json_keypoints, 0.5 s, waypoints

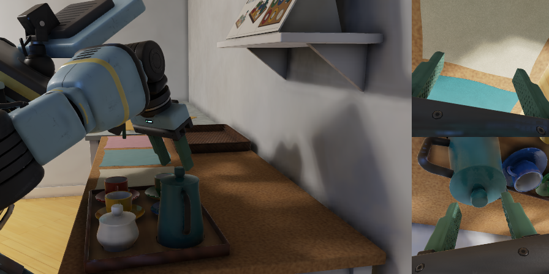R 443 -281 177, 33 27 -91, -64 77 0, 50. L 391 236 132, 0 0 -100, -100 0 0, 86. Base. Camera 352 -1037 378, 19 96 -20, 98 -20 0
{"right": {"points": [403.8, -313.5, 285.2, 465.6, -308.0, 176.6, 420.3, -254.1, 176.4]}, "left": {"points": [390.9, 235.9, 252.5, 338.5, 235.8, 132.3, 444.3, 235.8, 132.7]}, "base": [0.0, 0.0, 0.000]}

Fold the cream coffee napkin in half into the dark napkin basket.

{"right": {"points": [404.2, -292.5, 303.3, 460.3, -285.5, 191.8, 405.8, -241.0, 189.4]}, "left": {"points": [391.1, 236.0, 252.4, 338.6, 235.8, 132.2, 444.4, 235.8, 132.6]}, "base": [-0.2, -0.1, 0.000]}
